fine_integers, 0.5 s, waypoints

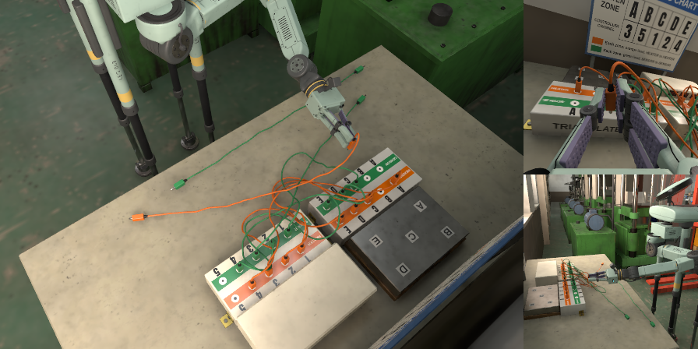R 745 225 143, 98 -16 -9, -14 -96 23, 13. Base. Camera 1114 -344 1009, -41 32 -86, 60 80 1
74464,22520,14281,21359,788,19184,1306,0,0,0

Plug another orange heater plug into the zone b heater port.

81747,22669,10681,23442,-7,20828,23,-1,0,0
